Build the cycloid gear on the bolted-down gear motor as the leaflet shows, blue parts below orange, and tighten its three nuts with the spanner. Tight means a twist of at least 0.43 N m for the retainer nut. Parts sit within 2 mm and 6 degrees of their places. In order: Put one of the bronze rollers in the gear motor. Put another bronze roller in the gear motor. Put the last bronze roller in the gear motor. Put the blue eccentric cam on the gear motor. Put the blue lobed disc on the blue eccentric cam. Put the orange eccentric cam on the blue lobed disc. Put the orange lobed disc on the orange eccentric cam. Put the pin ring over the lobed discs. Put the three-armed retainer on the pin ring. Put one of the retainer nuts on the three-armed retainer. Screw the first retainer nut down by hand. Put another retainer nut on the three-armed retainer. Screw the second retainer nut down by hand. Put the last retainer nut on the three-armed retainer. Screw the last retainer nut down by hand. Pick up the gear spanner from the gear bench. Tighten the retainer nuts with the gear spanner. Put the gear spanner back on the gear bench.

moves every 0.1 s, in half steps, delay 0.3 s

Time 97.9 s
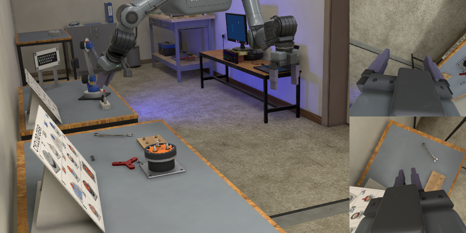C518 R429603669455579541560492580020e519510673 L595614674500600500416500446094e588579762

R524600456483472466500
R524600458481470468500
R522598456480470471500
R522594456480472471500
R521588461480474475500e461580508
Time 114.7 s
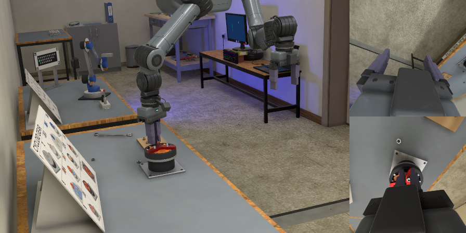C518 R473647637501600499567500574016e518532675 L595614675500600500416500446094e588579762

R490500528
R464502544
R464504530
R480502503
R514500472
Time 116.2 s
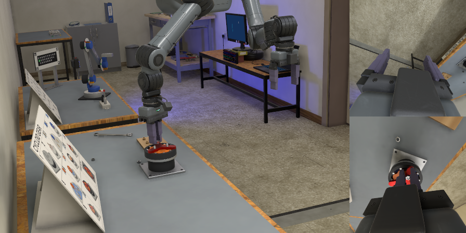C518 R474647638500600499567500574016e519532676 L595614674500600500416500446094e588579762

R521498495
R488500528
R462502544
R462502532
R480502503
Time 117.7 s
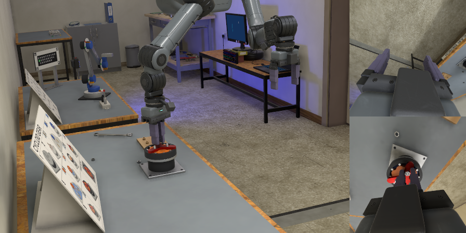C518 R476647636501600499567501574016e520533677 L595614674500600500416500446094e588579762

R540498468
R520498497
R488498528
R462502542
R464504530
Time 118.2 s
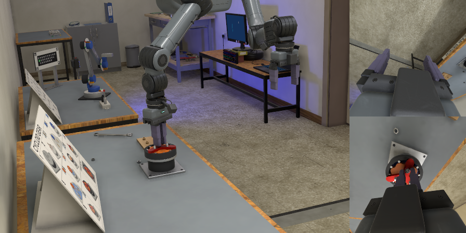C518 R479647633500600500567500574016e518532676 L595614674500600500416500446094e588579762

R480502503
R512500470
R536498458
R538498468
R520498499
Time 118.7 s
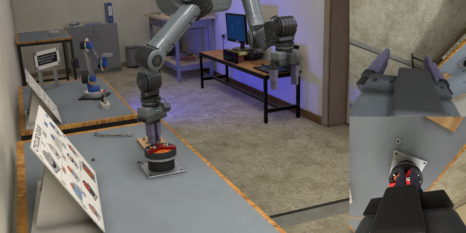C518 R473647637501600499567500574016e518533676 L595614675500600500416500446094e588579762

R488500528
R462502542
R466502527e489502494
R484502500e484500490
R512500474e489496492
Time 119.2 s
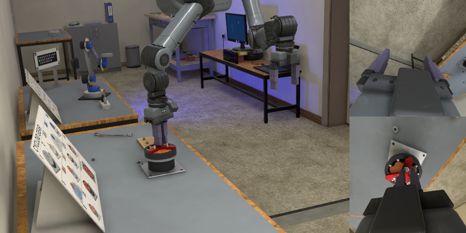C518 R478646634500600498567501575016e520532677 L595614674500600500416500446094e588579762

R529498463
R521492477
R498488502
R491484509
R495482507
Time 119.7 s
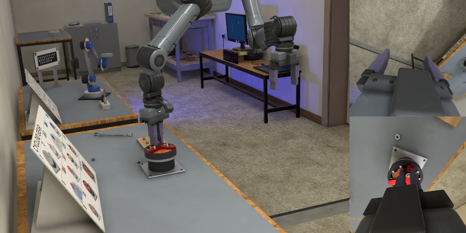C518 R477647634501600500567499574016e518532675 L595614675500600500416500446094e588579762

hold
hold
R500500500
hold
R498496500
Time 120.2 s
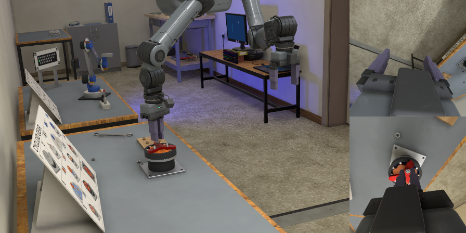C518 R477643635501600499567500574016e520530676 L595614674500600500416500446094e588579762

R490484503500496500500
R479474509500488500500
R454490519500468500500
R431512526500448500509
R418526534500440500500
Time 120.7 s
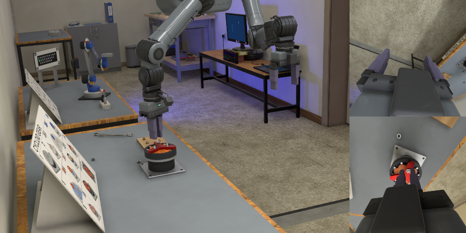C518 R475641636500600499565500576016e520529676 L595614674500600500416500446094e588579762

R414526535500438500500
R412526535500438500500
R410528533500438500500
R410528535500436502500e441550498
R412526535500436500500
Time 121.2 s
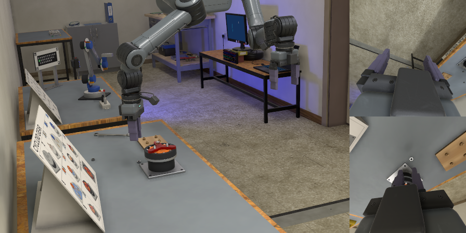C518 R455645644501600499519500598025e513539675 L595614674500600500416500446094e588579762

R412526533500438500500
R412526535500438500500
R416526534500440500500
R421524530498444500500
R445526522498460500500
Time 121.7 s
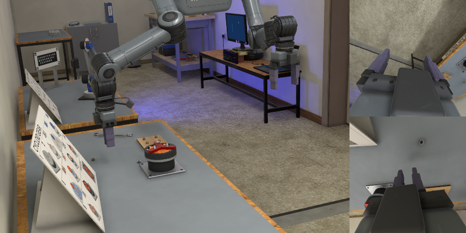C518 R430653653500600500460500592025e495553675 L595614674500600500416500446094e588579762

R468526515500476500500
R487518506500488500500
hold
hold
hold
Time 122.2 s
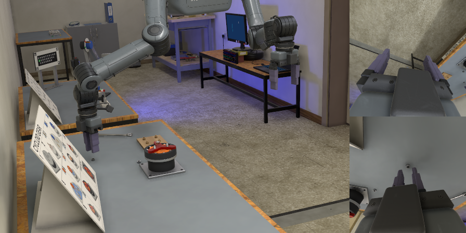C518 R414660660501600500428500569025e480564680 L595614675500600500416500446094e588579762

hold
R500516498
R500532498500500502500
R500536500
R502532500
R498520500
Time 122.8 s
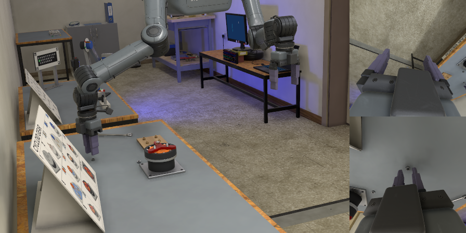C518 R414662660500600500428500569025e479565680 L595614674500600500416500446094e588579762

hold
hold
R502500500500500500475
hold
hold
hold
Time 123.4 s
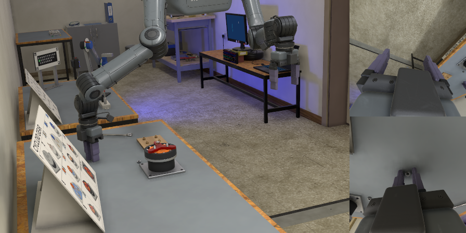C518 R414668660500600500428500569025e478567682 L595614674500600500416500446094e588579762

hold
hold
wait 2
R500478498
R500454498
R507434493e523472480
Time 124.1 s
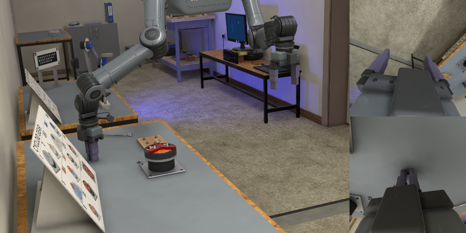C518 R414668660500600500427500569012e478567682 L595614674500600500416500446094e588579762

R521424489500498500500e530456469
R545434473500490500500e543438461
R567452462502480500500e554440470
R582470454502476500500e561460487
R588482451502476500500e563476501
